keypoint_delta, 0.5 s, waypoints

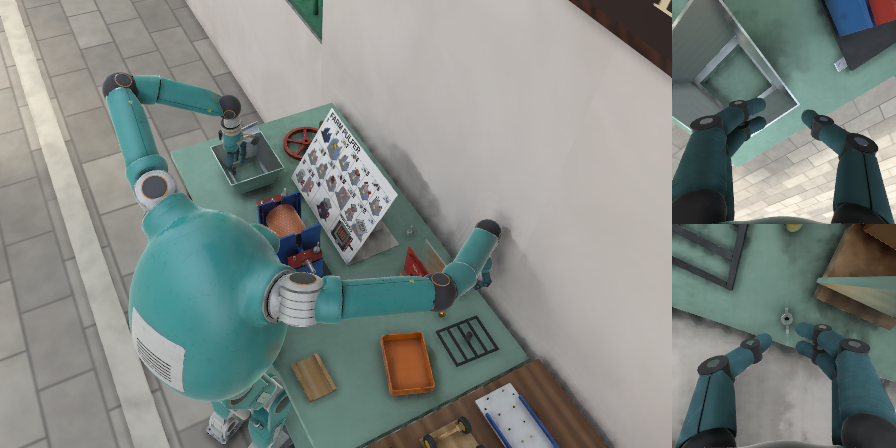R 458 1518 1034, 0 100 0, -79 0 62, 26, tips 0 -22 145, 12 21 147, -12 21 146. L -265 1412 1392, 0 100 0, -22 0 -98, 39, tips 0 29 145, 12 -28 147, -12 -28 147. Base. Camera 1581, 3 77 63, 100 -4 0

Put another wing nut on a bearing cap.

R490547497497500504504500499t500500501i500500500m500500500 L500500500499500495501500504t500500500i500499500m500500500 B500500500
